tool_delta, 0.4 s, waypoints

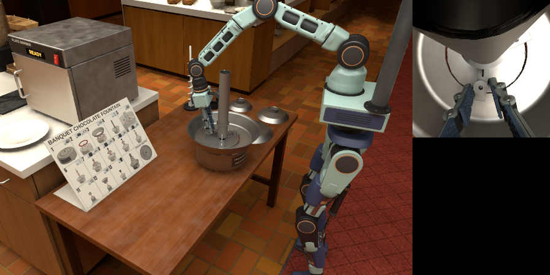R 27 782 1287, 22 97 -6, -24 0 -97, 31. Base. Camera 923, 1 54 84, 100 -1 0

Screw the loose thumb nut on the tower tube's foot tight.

R500500500500500499485 B500500500
